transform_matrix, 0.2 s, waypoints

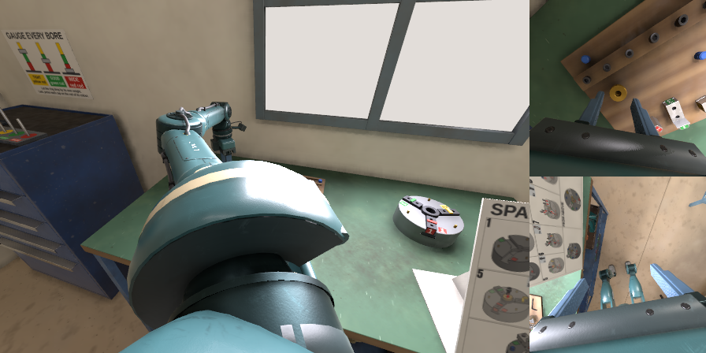R 475 -74 333, 0 0 -100, 0 -100 0, 110. L 27 810 68, 1 0 -100, 30 -95 0, 48. Base. Head 80 34. Camera 45 87 489, 15 82 -56, 98 -18 0
right matrix: 1.000 0.000 0.001 0.475 0.000 -1.000 0.001 -0.074 0.001 -0.001 -1.000 0.333; gripper: 0.110
left matrix: 0.953 0.304 0.009 0.027 0.304 -0.953 0.001 0.810 0.009 0.002 -1.000 0.068; gripper: 0.048
base: 0.000 0.000 0.000
head: 1.391 0.590

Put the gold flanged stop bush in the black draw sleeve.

right matrix: 1.000 0.000 0.001 0.475 0.000 -1.000 0.001 -0.074 0.001 -0.001 -1.000 0.332
left matrix: 0.952 0.304 0.010 0.028 0.304 -0.953 0.000 0.810 0.009 0.003 -1.000 0.064
base: 0.001 0.000 0.000
head: 1.389 0.590
